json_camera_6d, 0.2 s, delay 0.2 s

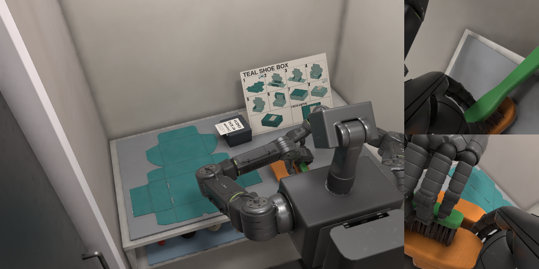R 381 72 1575, -6 77 64, -96 12 -24, 51, tips 11 6 104, 17 71 105, 3 70 105, -11 65 102, -23 66 92. L 399 120 1504, 4 47 88, -97 24 -8, 21, tips 12 -27 104, 16 -60 105, 4 -60 104, -11 -59 102, -23 -56 91. Base. Camera 1203, -9 -74 -67
{"right": {"position": [0.381, 0.072, 1.575], "rotation": [0.265, 0.629, -0.731, -0.962, 0.122, -0.244], "gripper": 0.051, "thumb": [0.011, 0.006, 0.104], "index": [0.017, 0.071, 0.105], "middle": [0.003, 0.070, 0.105], "ring": [-0.011, 0.065, 0.102], "little": [-0.023, 0.066, 0.092]}, "left": {"position": [0.399, 0.120, 1.504], "rotation": [0.244, 0.851, -0.465, -0.969, 0.236, -0.077], "gripper": 0.021, "thumb": [0.012, -0.027, 0.104], "index": [0.016, -0.060, 0.105], "middle": [0.004, -0.060, 0.104], "ring": [-0.011, -0.059, 0.102], "little": [-0.023, -0.056, 0.091]}, "base": [0.000, 0.000, 0.000]}

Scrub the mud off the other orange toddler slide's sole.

{"right": {"position": [0.381, 0.072, 1.573], "rotation": [0.263, 0.628, -0.733, -0.963, 0.121, -0.242], "gripper": 0.036, "thumb": [0.018, 0.022, 0.104], "index": [0.017, 0.060, 0.104], "middle": [0.003, 0.065, 0.105], "ring": [-0.011, 0.065, 0.102], "little": [-0.023, 0.067, 0.092]}, "left": {"position": [0.411, 0.111, 1.512], "rotation": [0.248, 0.851, -0.463, -0.968, 0.238, -0.082], "gripper": 0.006, "thumb": [0.015, -0.058, 0.089], "index": [0.016, -0.037, 0.098], "middle": [0.004, -0.054, 0.101], "ring": [-0.010, -0.054, 0.101], "little": [-0.023, -0.056, 0.091]}, "base": [0.000, 0.000, 0.000]}
